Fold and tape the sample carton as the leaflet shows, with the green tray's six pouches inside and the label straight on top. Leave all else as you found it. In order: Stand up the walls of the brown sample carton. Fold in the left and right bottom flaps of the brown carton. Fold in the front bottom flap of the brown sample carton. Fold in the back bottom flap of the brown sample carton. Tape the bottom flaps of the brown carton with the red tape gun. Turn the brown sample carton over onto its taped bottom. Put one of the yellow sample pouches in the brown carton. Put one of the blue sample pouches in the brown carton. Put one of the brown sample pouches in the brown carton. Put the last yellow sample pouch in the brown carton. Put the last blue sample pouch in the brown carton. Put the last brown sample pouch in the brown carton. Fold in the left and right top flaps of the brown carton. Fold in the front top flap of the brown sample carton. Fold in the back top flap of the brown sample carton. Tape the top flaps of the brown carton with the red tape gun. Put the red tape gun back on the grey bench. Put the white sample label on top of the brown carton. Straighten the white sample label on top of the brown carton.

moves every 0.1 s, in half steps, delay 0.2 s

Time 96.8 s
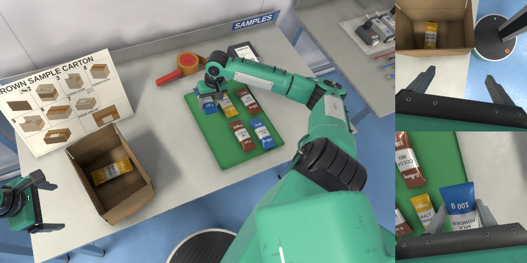C562 R527732397496598483405491469058e616675372 L420692287535593514538499407099e404652187

R439412427480522497500e451498524
R433418423482524495500e446482532
R430426421482526493500e441482529
R422436414484528493500e427496523
R414444408486530491500e415498522
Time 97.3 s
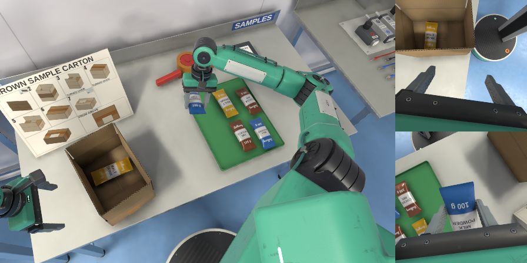C562 R510707377493593465401490493057e601674378 L420692287535593514538499407099e404652187

R408450406488530489500e401508515
R404454408491532488500e391506511
R402462405493532488500e384502505
R400470407497532486500e376506494
R400478411499534484500
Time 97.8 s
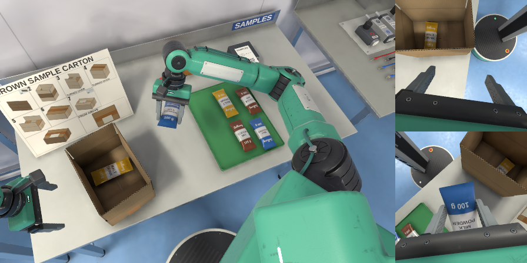C562 R488694355491590458402500519057e581674382 L420692287535593513538499407099e404652187

R400482417503536484500
R406488418507536484500e381478483
R412498416511536484500e387472479
R419516426517538485500
R425534434521538485500
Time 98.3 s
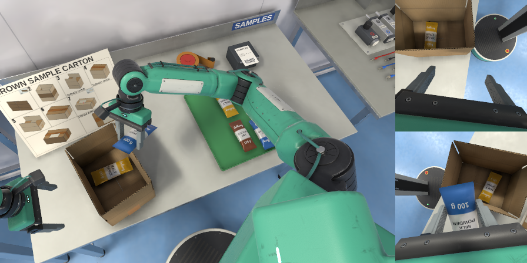C562 R461689331492592461414514549057e547674378 L420693287535593514538499407099e404652187

R438554445527536485500
R456568456533532487500
R477570475535524490500
R494570492532514491500e467490480
R504586500520506495500e488494493
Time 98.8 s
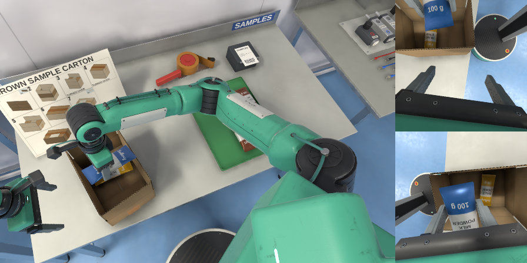C562 R442701314497599485438510578057e522672366 L420693287535593514538500407099e404652187

R508604502e510522494
R506614502e519542487
R502614500e515546481
R502612498e513552473
R504610496e514556467
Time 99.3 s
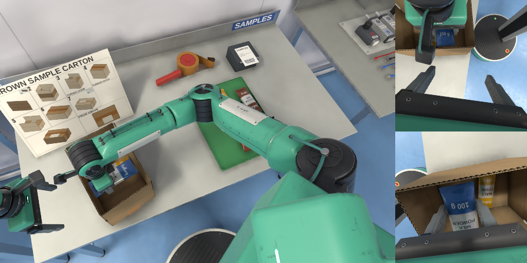C562 R441727313500600500443500582058e520676362 L420692287535593514538500407099e404652187

R506600496
R508586498
R508564500
R506542500
R504518500
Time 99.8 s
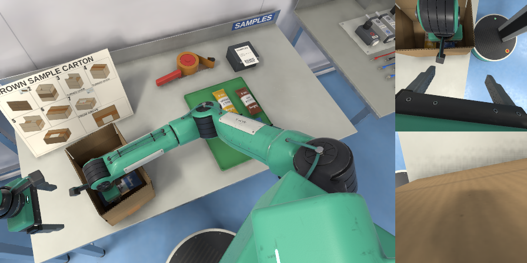C562 R441755313500600500443500582058e524689355 L420692287535593514538500407099e404652187

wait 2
R502498500
hold
R502498500500500500514
R502498500500500500512
hold
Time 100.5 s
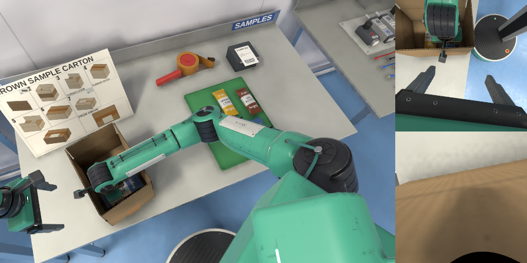C562 R442761313500600500443500582058e524691353 L420692287535593514538500407099e404652187

hold
hold
hold
R504490500
R504480500
R504460500
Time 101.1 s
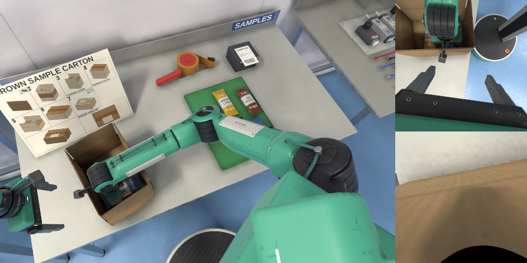C562 R442761313500600500443500582070e524691353 L420693287535593514538500407099e404652187

R504434500
R504398500500500500505
R504360500e484448533
R504344498500500500503e478438533
R506350494
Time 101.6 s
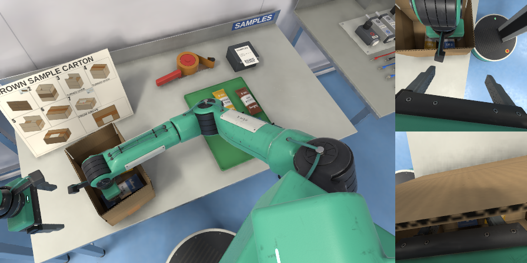C562 R442743313500600500443500582074e524686357 L420693287535593514538500407099e404652187

R504386494490512504500
R502432496473530511500
R500460500463542518500
R500466504459546520500
R502462506459546520500
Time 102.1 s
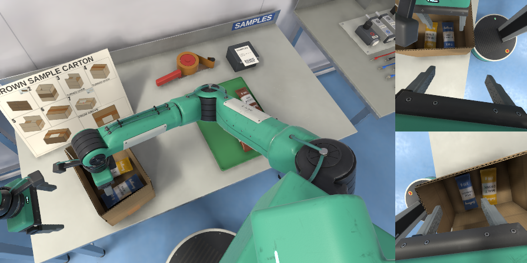C562 R442712312490598485459510591078e527679365 L420693287535593514538500407099e404652187

R502458508459546522500
R503454512457548522500
R507452516457550522500
R513446523455552524500
R519438529455552524500
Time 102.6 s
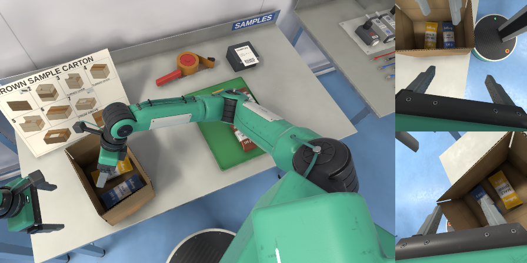C562 R442700315459582460497543590078e547689368 L420692287535593514538500407099e404652187

R526432535453552522500
R534430540451552520500
R542432548449554514500
R550436554446554506500
R557440559440550499500
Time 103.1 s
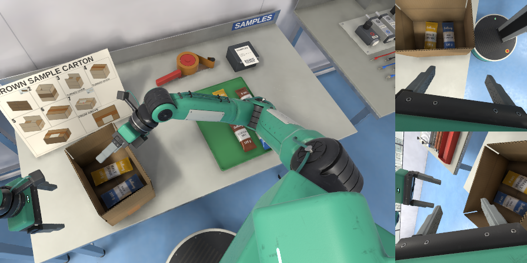C562 R450682326425552460525579556078e571698366 L420692287535593514538500407099e404652187

R569444563436548495500
R579452568434542489503
R589462572435536485500
R601476575439528479496
R611492575447520472500e604460497
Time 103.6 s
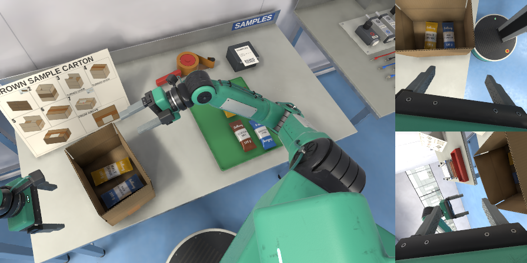C562 R467669342413538468541591496081e591699363 L420692287535593514538500407099e404652187

R621510576456510466500e600452495
R625528570468502462500e595450490
R625548564480496459500e581450490
R624564556492490458500e566452491
R620576548504484456500
